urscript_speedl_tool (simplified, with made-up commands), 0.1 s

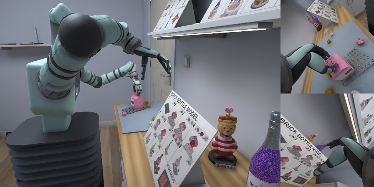R 55 120 643, 21 95 -23, 97 -23 -7, 81, tips 13 -10 103, 18 89 104, 3 89 105. L -32 367 1242, -2 100 -3, -59 1 81, 31, tips 13 -17 105, 18 -61 105, 4 -61 105. Base. Camera 504, 0 29 96, 100 2 0

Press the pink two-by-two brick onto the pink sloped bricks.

right: speedl(in_tool([0.000, 0.000, 0.000, 0.00, 0.00, 0.00]), a=5)
right: rq_move(0)
right: set_thumb([0.000, 0.000, 0.000])
right: set_index([0.000, 0.000, 0.000])
right: set_middle([0.000, 0.000, 0.000])
left: speedl(in_tool([0.008, 0.006, -0.038, 0.02, -0.13, 0.00]), a=5)
left: rq_move(130)
left: set_thumb([-0.001, 0.037, 0.000])
left: set_index([0.000, -0.035, 0.000])
left: set_middle([0.000, -0.036, 0.000])
set_base([0.000, 0.000, 0.00])
